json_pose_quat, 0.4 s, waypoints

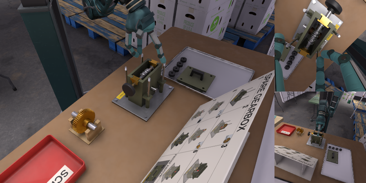R 243 -328 194, 1 0 -100, -74 67 0, 60, tips 0 -94 149, 10 6 153, -9 5 153. Base. Camera 120 -893 571, 14 69 -70, 98 -19 1
{"arm": {"position": [0.243, -0.328, 0.194], "rotation": [0.004, -0.407, 0.913, 0.000], "gripper": 0.060, "thumb": [0.000, -0.094, 0.149], "index": [0.010, 0.006, 0.153], "middle": [-0.009, 0.005, 0.153]}, "base": [0.000, 0.000, 0.000]}

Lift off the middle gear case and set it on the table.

{"arm": {"position": [0.229, -0.333, 0.186], "rotation": [-0.002, -0.371, 0.929, -0.001], "gripper": 0.059, "index": [0.009, 0.005, 0.153]}}
